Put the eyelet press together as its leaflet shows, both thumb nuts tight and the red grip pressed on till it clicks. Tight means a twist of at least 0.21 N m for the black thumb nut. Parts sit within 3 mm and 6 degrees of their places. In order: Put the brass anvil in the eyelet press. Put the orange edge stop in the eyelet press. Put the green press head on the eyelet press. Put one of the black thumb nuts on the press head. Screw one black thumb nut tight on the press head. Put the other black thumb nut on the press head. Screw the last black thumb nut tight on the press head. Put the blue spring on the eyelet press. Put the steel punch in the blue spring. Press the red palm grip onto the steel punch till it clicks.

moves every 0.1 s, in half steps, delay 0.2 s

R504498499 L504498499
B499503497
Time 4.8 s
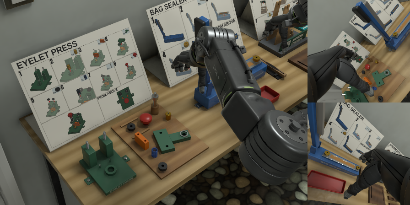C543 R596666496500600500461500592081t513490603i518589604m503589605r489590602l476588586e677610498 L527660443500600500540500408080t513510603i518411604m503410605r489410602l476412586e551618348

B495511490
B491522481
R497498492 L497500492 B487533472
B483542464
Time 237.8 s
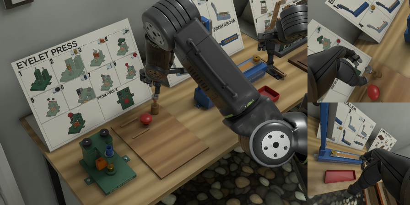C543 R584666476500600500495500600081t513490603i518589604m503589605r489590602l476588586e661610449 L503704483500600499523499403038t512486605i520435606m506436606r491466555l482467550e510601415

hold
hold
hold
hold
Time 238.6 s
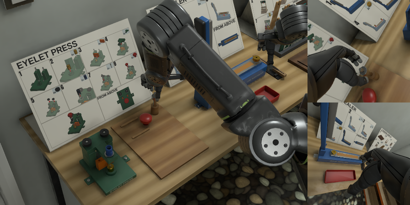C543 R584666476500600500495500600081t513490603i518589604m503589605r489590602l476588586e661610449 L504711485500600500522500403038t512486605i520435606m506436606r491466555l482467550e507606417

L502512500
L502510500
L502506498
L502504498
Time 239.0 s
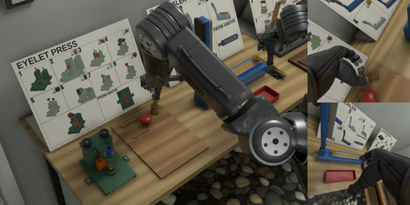C543 R584666476500600500495500600081t513490603i518589604m503589605r489590602l476588586e661610449 L503713486500600500522500403038t512486605i520435606m505436606r491466555l482467550e507608418

hold
hold
hold
Lt500494500i500507500m500506500
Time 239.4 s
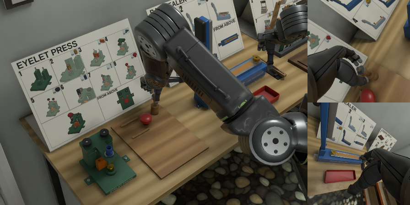C543 R584666476500600500495500600081t513490603i518589604m503589605r489590602l476588586e661610449 L503714486500600500522500403038t512486605i520435606m505436606r491466555l482467550e506609419

hold
Lt500494500i500507500m500506500
Lt500494499i500508499m500506499
Lt500494500i500507500m500506500
Li500507500m500506500
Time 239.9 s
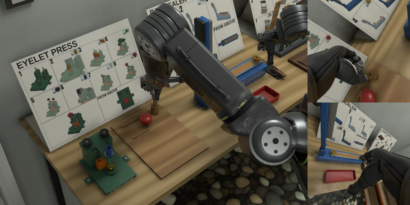C543 R584666476500600500495500600081t513490603i518589604m503589605r489590602l476588586e661610449 L503714486500600500522500403025t513481605i520442606m505442606r491466555l482467550e506610419

Lt500501500i500501500m500505500
Lt501495499i499504499m500502499
Lt501485495i499506497m499504497r500500498l500500498
Lt502477492i498510496m499507496
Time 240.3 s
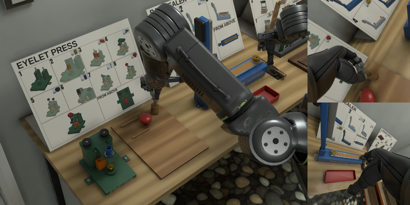C543 R584666476500600500495500600081t513490603i518589604m503589605r489590602l476588586e661610449 L503714486500600500522500403019t512480605i520447606m506447606r491466555l482467550e506609419

Lt502478492i498510496m499508496r500500497l501500498
Li498512496m500510496l501500498
Lt502481494r500500498
Lr500500498l500500498
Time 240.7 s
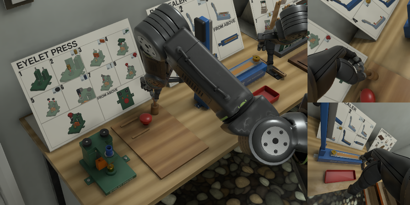C543 R584666476500600500495500600081t513490603i518589604m503589605r489590602l476588586e661610449 L503714486500600500522500403016t512476604i520447605m504447605r491466553l482467548e506610419

Lr500500498l500500498
hold
Lt502479493r500500498l500500498
L502494498
L502490498
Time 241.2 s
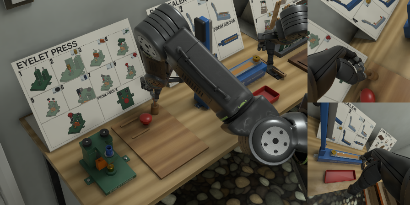C543 R584666476500600500495500600081t513490603i518589604m503589605r489590602l476588586e661610449 L503714486500600500522500403016t512477604i520448605m505447605r492466550l482467545e506610419

L502484498r500499498l500499499
L504478497
L504472497
L504464497
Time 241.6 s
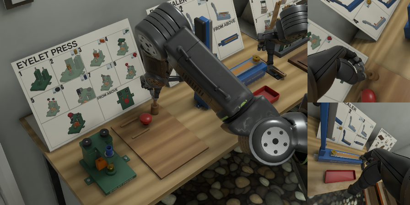C543 R584666476500600500495500600081t513490603i518589604m503589605r489590602l476588586e661610449 L503712486500600500522500403016t512477604i520448605m505447605r492466548l482466544e506609418

L502458498
L502454498
L502454498
L501454494
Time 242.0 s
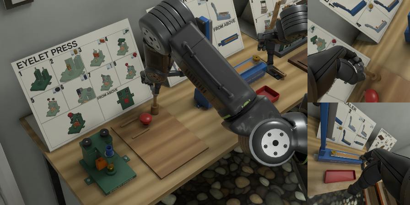C543 R584666476500600500495500600081t513490603i518589604m503589605r489590602l476588586e661610449 L503707486500600500522500403016t512477604i520448605m505447605r492465547l482466543e508604417

L497448486
L492440477500496500500e517458470
L483436464500492500500e511458457
L477442453500488500500e505460450
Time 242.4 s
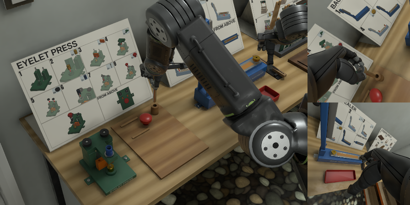C543 R584666476500600500495500600081t513490603i518589604m503589605r489590602l476588586e661610449 L503699484500600500522500403016t512477604i520448605m505447605r492465547l482466543e512598415

L473450444500486500500
L472458438498484500500e504466446
L472464434498482500500
L471468432498480500500
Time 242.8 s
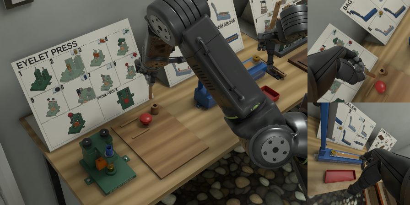C543 R584666476500600500495500600081t513490603i518589604m503589605r489590602l476588586e661610449 L499690477500600501529501404016t512476604i520448605m505447605r492465547l482466543e513591406

L473472428498480500500e497480438
L472476426498478500500
L470480424500478500500e480498422
L468484423500478500500e477506417
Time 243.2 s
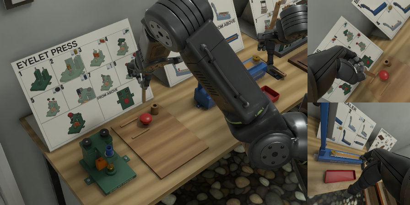C543 R584666476500600500495500600081t513490603i518589604m503589605r489590602l476588586e661610449 L494684466500600500539500408016t512476604i520448605m505447605r492465547l482466543e512587395

L468486423498478500500e474512413
L466488425498478500500e476516415
L466488427498478500500e479520416
L466490427498478500500e483524416
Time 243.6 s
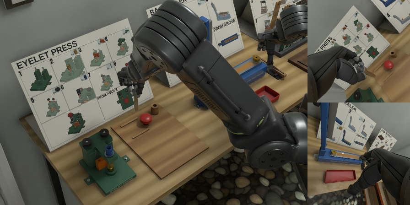C543 R584666476500600500495500600081t513490603i518589604m503589605r489590602l476588586e661610449 L488682453500600501551500414016t512476604i520448605m505447605r492465547l482466543e508587379

L467492429498478500500e485528417
L467494429498478502500t504480493r500499499l500499499e487532419
L466496427498480502500e489536419
L464498425498480500500e494538420
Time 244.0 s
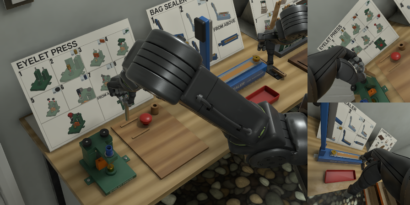C543 R584666476500600500495500600081t513490603i518589604m503589605r489590602l476588586e661610449 L482680442500600501562500421016t512476604i520448605m505447605r492465547l482466543e505591364

L464500427498482500500e496540423
L465502431498484500500
L470504438498488500500e510516453
L474508448498490500500
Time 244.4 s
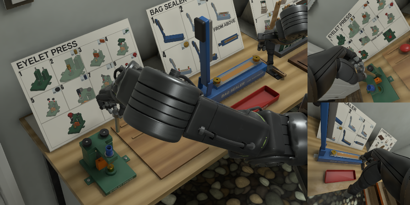C543 R584666476500600500495500600081t513490603i518589604m503589605r489590602l476588586e661610449 L475680430500600500570500428016t513477604i520448605m505448605r492465547l482465542e504597350

L483512462
L489514475500496502500
L496510487t501479493i498512496m500508497r500499500
hold
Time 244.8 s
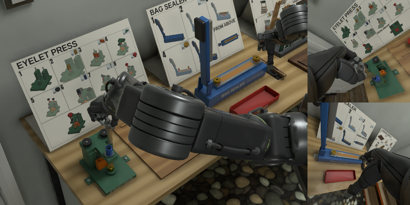C543 R584666476500600500495500600081t513490603i518589604m503589605r489590602l476588586e661610449 L471682422500600500573500432016t513477604i520448605m505448605r492465547l482465542e506599343

hold
hold
hold
L502500500
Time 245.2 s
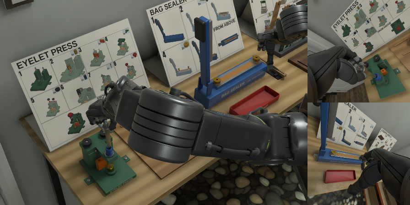C543 R584666476500600500495500600081t513490603i518589604m503589605r489590602l476588586e661610449 L471683421500600500574500433016t512476604i521448605m505447605r492464547l482465542e505600342

L502502500502500502500
L502506498
L502508498
L502512498500500502500
L502512498
